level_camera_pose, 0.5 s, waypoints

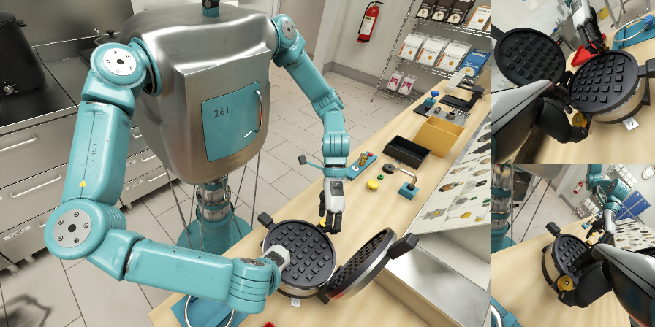R 83 597 262, 4 100 5, 65 -6 76, 41, tips 15 18 124, 21 74 125, 4 74 125. L 253 598 420, 1 100 -6, -3 6 100, 41, tips 15 -18 125, 22 -74 125, 4 -75 125. Base. Camera 1495, 3 67 74, 100 -4 0
R521649315504600505565494576041t500500500i500500500m500500500 L563650355501600494497506600041t500500500i500500500m500500500 B500500500

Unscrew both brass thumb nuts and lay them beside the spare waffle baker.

R521649315506600499599494489041t500499500 L564649355495600496580506560041
